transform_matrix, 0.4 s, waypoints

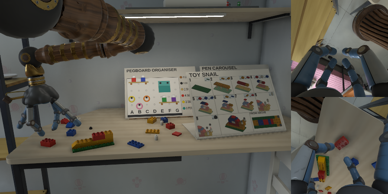R 483 35 69, -2 -12 -99, 99 -13 -1, 46, tips 0 -33 178, 145 0 158, 0 33 178, -146 0 158. L 387 429 294, 0 0 -100, 0 -100 0, 30, tips 0 25 178, 25 0 178, 0 -25 178, -25 0 178. Camera -227 -487 374, 96 17 -23, 17 -99 -2
right matrix: 0.130 0.991 -0.022 0.483 0.984 -0.132 -0.123 0.035 -0.125 -0.006 -0.992 0.069; gripper: 0.046; thumb: 0.000 -0.033 0.178; index: 0.145 0.000 0.158; middle: 0.000 0.033 0.178; ring: -0.146 0.000 0.158
left matrix: 1.000 -0.004 0.001 0.387 -0.004 -1.000 0.003 0.429 0.001 -0.003 -1.000 0.294; gripper: 0.030; thumb: 0.000 0.025 0.178; index: 0.025 0.000 0.178; middle: 0.000 -0.025 0.178; ring: -0.025 0.000 0.178

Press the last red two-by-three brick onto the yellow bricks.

right matrix: 0.157 0.987 -0.021 0.481 0.980 -0.158 -0.122 0.041 -0.124 -0.001 -0.992 0.054; index: 0.146 0.000 0.158
left matrix: 1.000 -0.004 0.002 0.386 -0.004 -1.000 0.002 0.428 0.002 -0.002 -1.000 0.295; ring: -0.025 0.000 0.179
